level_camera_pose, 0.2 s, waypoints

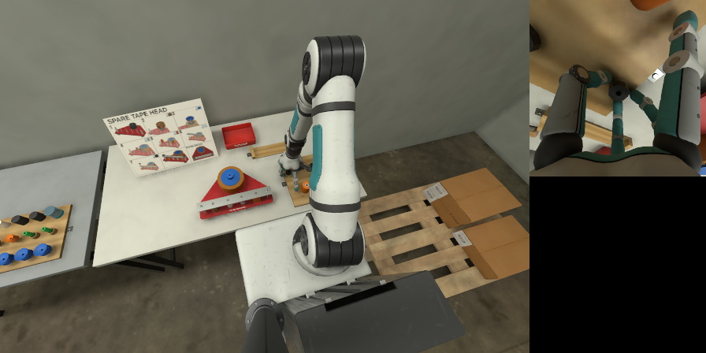R 122 869 511, 0 100 0, -100 0 4, 41, tips 0 -29 146, 101 -33 139, 17 23 146, -17 23 146, -98 -32 141. Base. Head -15 61. Camera 1776, 0 87 48, 100 0 0
R530717378500600500400500504041t500500500i500500500m500500500r500500500l500500500 B500500500 E500500

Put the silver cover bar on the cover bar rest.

R530717378500600500400500504048t500496500i507498495m501503500r498503501l487496490
